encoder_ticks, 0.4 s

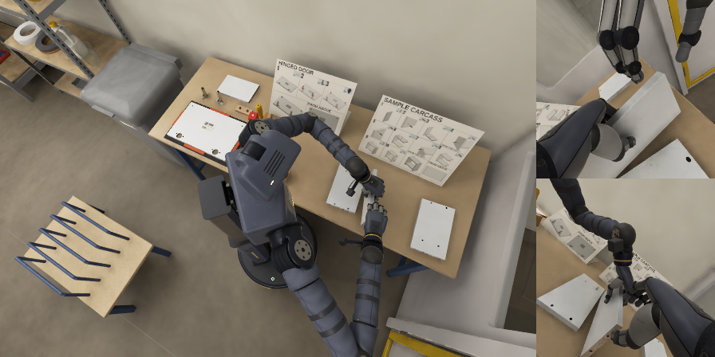R joints 49 76 -72 134 62 -17 6, 412 -130 180, 25 38 -89, 49 75 45, 57, tips 15 11 125, 21 83 125, 4 83 125, -13 83 122, -27 86 109. L joints 53 23 -71 109 37 -71 36, 480 -36 97, 0 0 -100, -75 67 0, 9, tips 17 -34 124, 21 -60 126, 4 -57 125, -13 -53 122, -28 -54 109. Torso joints 721. Base. Camera 62 -346 1282, 1 41 -91, 96 -27 -11
2606,2912,1231,3576,2755,1851,2116,57,15,11,125,21,83,125,4,83,125,-13,83,122,-27,86,109,2648,2312,1239,3283,2466,1238,2454,9,17,-34,124,21,-60,126,4,-57,125,-13,-53,122,-28,-54,109,721,0,0,2048

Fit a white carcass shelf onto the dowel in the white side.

2605,2912,1232,3577,2752,1851,2118,58,15,11,125,21,83,125,4,83,125,-13,83,122,-28,86,109,2695,2302,1271,3315,2515,1167,2462,0,20,-79,97,19,-30,111,5,-43,118,-12,-47,118,-28,-54,109,721,0,0,2048
